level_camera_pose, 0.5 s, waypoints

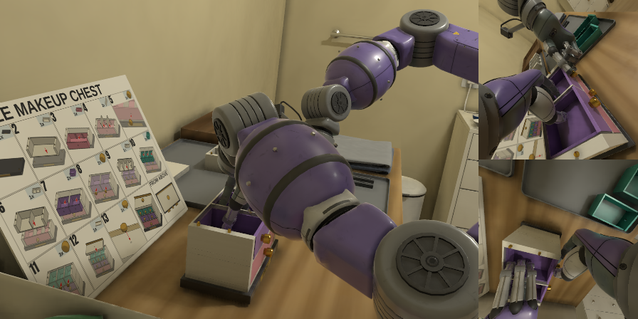R 95 337 737, -49 36 -79, 29 93 24, 3, tips 9 34 124, 16 60 125, 7 44 67, -10 42 60. L 18 340 708, -25 96 10, -29 2 -96, 30, tips 15 -24 125, 21 -69 125, 4 -69 125, -13 -70 122. Base. Camera 426, 3 32 95, 100 -9 0
R524584434451536421529593524003t500500500i500500500m500500500r500500500 L505585427475596510471502404030t500500500i500500500m500500500r500500500 B500500500

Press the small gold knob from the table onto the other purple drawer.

R523585434451536421529592524018t508489501i499508500m499500504r500499505 L504588427475597508471500404035t500500499i502489501
